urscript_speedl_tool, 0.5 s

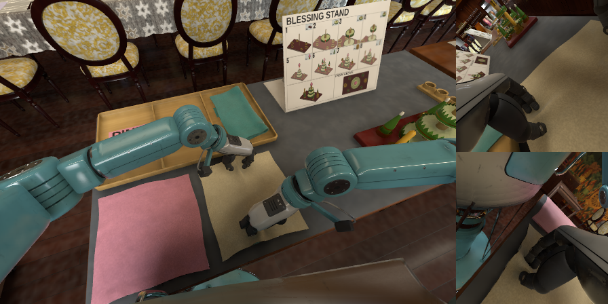R 81 491 120, 0 100 0, -95 0 -30, 17, tips 16 33 123, 21 66 125, 4 64 124. L 29 490 294, 0 100 1, -94 0 -33, 27, tips 15 -27 125, 21 -66 126, 4 -72 125. Base. Head -8 55. Camera 507, 0 82 57, 100 0 0

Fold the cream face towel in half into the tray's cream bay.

speedl(in_tool([0.000, 0.001, 0.003, 0.00, 0.00, 0.00]), a=5) # right
rq_move(255) # right
set_thumb([0.001, 0.021, -0.008]) # right
set_index([-0.001, -0.019, -0.004]) # right
set_middle([0.002, -0.015, -0.003]) # right
speedl(in_tool([0.000, 0.000, 0.000, 0.00, 0.00, 0.00]), a=5) # left
rq_move(255) # left
set_thumb([0.003, -0.043, -0.014]) # left
set_index([-0.001, 0.029, -0.011]) # left
set_middle([0.000, 0.018, -0.005]) # left
set_base([0.000, 0.000, 0.000])
set_head([0.00, 0.00])
